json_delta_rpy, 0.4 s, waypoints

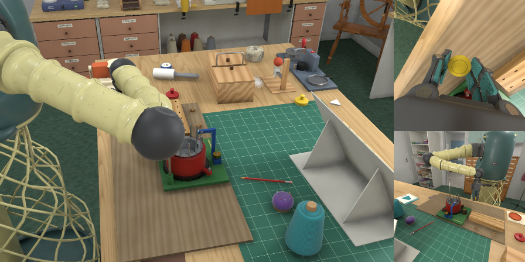R 436 -137 102, 0 0 -100, 97 26 0, 45. Base. Camera 218 -1276 919, 31 75 -58, 92 -38 0

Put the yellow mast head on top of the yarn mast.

{"arm": {"position": {"x": 56.0, "y": -75.9, "z": 132.6}, "rotation": {"roll": -0.1, "pitch": 0.1, "yaw": 0.0}, "grip": 0.31}, "base": {"forward": 0.0, "left": 0.1, "turn_left": 0.0}}
